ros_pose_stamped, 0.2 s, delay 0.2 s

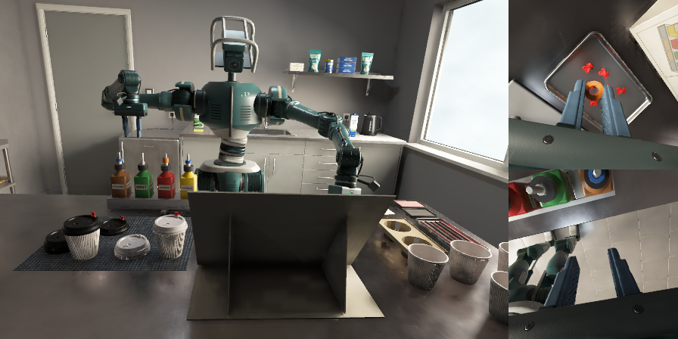R 278 -379 262, 0 0 -100, 1 -100 0, 36. L 658 349 70, 27 -9 -96, 54 -81 23, 20. Base. Camera 1458 18 467, -96 7 -27, 6 100 5
right_pose: {position: {x: 0.2783, y: -0.3792, z: 0.2623}, orientation: {x: 1.000, y: 0.004, z: -0.001, w: 0.000}}
right_gripper: {position: 0.0357}
left_pose: {position: {x: 0.6580, y: 0.3491, z: 0.0700}, orientation: {x: 0.944, y: 0.298, z: 0.117, w: 0.083}}
left_gripper: {position: 0.0196}
base: {forward: 0.0000, left: 0.0000, turn_left: 0.000}

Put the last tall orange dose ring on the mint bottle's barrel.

right_pose: {position: {x: 0.2784, y: -0.3792, z: 0.2623}, orientation: {x: 1.000, y: 0.004, z: -0.002, w: 0.000}}
left_pose: {position: {x: 0.6534, y: 0.3419, z: 0.0745}, orientation: {x: 0.945, y: 0.294, z: 0.119, w: 0.080}}
left_gripper: {position: 0.0007}
base: {forward: 0.0001, left: -0.0002, turn_left: 0.000}
